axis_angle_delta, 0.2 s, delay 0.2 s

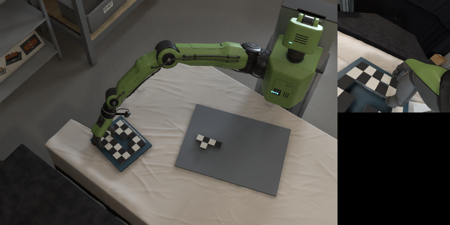R 535 -618 36, 2 11 -99, 93 -37 -2, 51, tips 14 12 124, 24 78 125, 6 78 125, -10 43 56. Base. Camera 1220 29 1753, -46 -23 -86, -42 91 -1

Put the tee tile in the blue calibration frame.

position: 0.0 0.0 0.0; gripper: 5.6; thumb: 0.0 -0.3 0.0; index: 0.0 0.3 0.0; middle: 0.0 0.3 0.0; ring: 0.0 0.0 0.0
base: 0.0 0.0 0.0
